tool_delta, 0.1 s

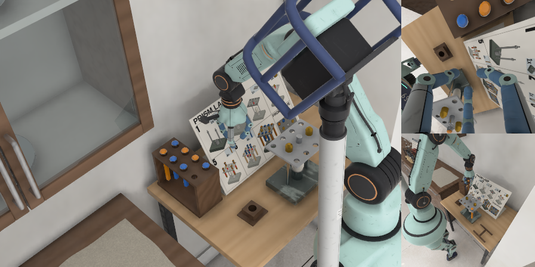R 1 1229 1236, 1 100 1, 19 -1 98, 39, tips 0 -27 146, 24 13 146, -23 14 146. Base. Camera 2231, -6 70 72, 100 9 0

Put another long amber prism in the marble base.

R554486504500501476501t500499500i501500500m500500500 B500500500
